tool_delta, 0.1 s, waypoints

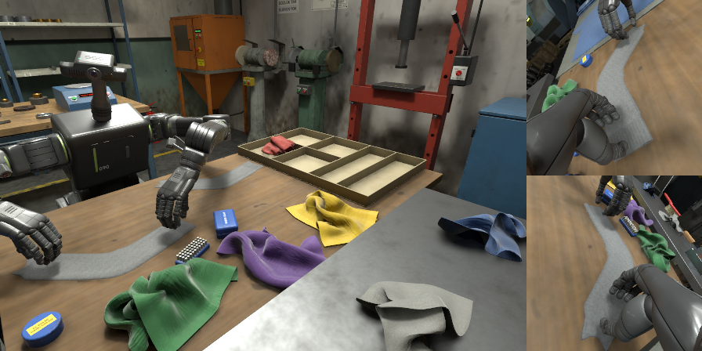R -504 438 553, 4 100 0, 100 -4 0, 41, tips 15 19 124, 21 75 126, 4 75 125, -12 75 122, -28 77 109. L -238 437 691, -2 100 -3, 55 3 84, 36, tips 15 -21 124, 21 -72 125, 4 -73 125, -12 -73 122, -28 -75 109. Base. Camera 1272, -1 42 91, 100 2 0

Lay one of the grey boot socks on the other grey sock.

R499496514t500500500i500500500m500500500r500500500l500501500 L501497515t500500500i500499500m500499500r500499500l500500500 B500500500
